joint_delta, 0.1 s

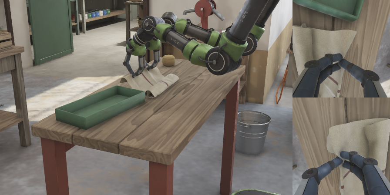R joints -17 20 91 -14 -66 -162, 652 -72 71, 12 0 -99, -99 -1 -12, 0, tips 0 -6 142, 12 6 144, -12 6 145. L joints -17 20 92 -13 -66 -163, 653 78 76, 12 0 -99, 99 0 12, 0, tips 0 5 142, 12 -7 145, -12 -7 144. Torso joints 599. Base. Camera -87 1468 511, 41 -85 -33, -90 -44 -1

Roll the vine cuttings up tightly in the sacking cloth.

R483447607477487507500t500508497i500493498m500493497 L486447605479490506500t500492497i500508497m500506498 B500500500
